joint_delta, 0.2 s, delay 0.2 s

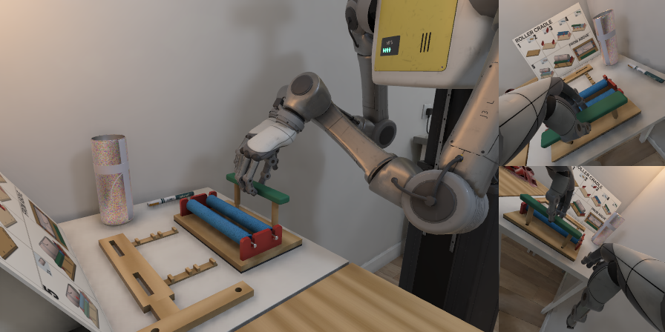R joints -24 14 -15 143 12 -74 -3, 369 -240 81, 9 3 -100, 93 34 10, 104, tips 9 -10 133, 25 112 135, 7 113 135, -11 113 131. L joints 17 3 -64 114 -21 -107 87, 441 -55 102, 5 -18 -98, -93 -36 2, 24, tips 15 -31 134, 25 -72 135, 6 -72 134, -11 -72 131. Torso joints 821. Base. Camera 635 615 351, -25 -93 -28, -97 26 1

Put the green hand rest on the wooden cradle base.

L497502499497499505502485t500473490i498518494m500507498r500504499 B500500500
